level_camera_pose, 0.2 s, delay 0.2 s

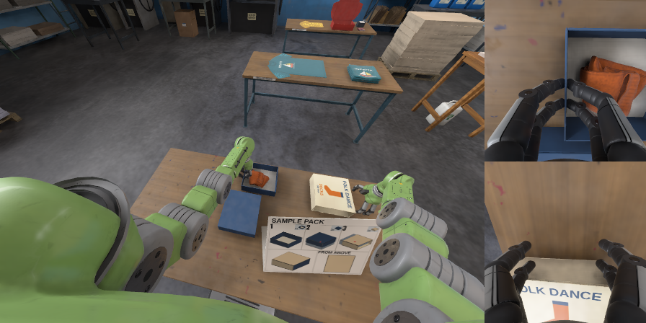R 615 802 354, 3 99 14, -21 14 -97, 105, tips 19 -60 147, 18 60 147, -18 60 147, -18 -60 147. L 11 812 531, 0 100 0, 97 0 -22, 0, tips 18 7 146, 18 -6 147, -18 -6 147, -18 7 146. Base. Camera 857, 0 79 61, 100 0 0
R654700339503599514479514403105t500500500i500500500m500500500r500500500 L503703383500600500597500478000t500500500i500500500m500500500r500500500 B500500500

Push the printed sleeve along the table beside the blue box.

R654700339503599514479514403104 L503703383500600500597500477000t500487493i500520489m500519490r500481490 B500505500
